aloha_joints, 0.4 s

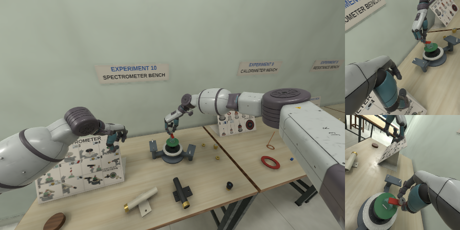R joints 106 33 -110 70 133 -52 -61, 804 -108 1056, -1 0 -100, 16 99 0, 0, tips 8 46 153, 35 72 155, 9 56 87. L joints 62 53 -45 120 55 -80 34, 642 196 1117, 1 0 -100, -94 34 -1, 18, tips 24 -31 133, 25 -86 135, 9 -54 93. Torso joints 551. Base. Head -9 29. Camera 141 -14 1558, 87 -13 -48, -15 -99 0
[1.081, 0.926, -0.790, 2.096, 0.951, -1.391, 0.588, 0.15, 0.024, -0.031, 0.133, 0.025, -0.086, 0.135, 0.009, -0.054, 0.093, 1.848, 0.574, -1.928, 1.227, 2.323, -0.913, -1.057, 0.00, 0.008, 0.046, 0.153, 0.035, 0.072, 0.155, 0.009, 0.056, 0.087, 0.551, 0.000, 0.000, 0.000, -0.150, 0.503]

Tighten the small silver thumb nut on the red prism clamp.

[1.081, 0.926, -0.790, 2.097, 0.951, -1.392, 0.588, 0.15, 0.024, -0.031, 0.133, 0.025, -0.086, 0.135, 0.009, -0.054, 0.093, 1.849, 0.574, -1.929, 1.229, 2.322, -0.912, -1.056, 0.00, 0.022, 0.049, 0.151, 0.026, 0.070, 0.153, 0.009, 0.055, 0.087, 0.551, 0.000, 0.000, 0.000, -0.152, 0.503]
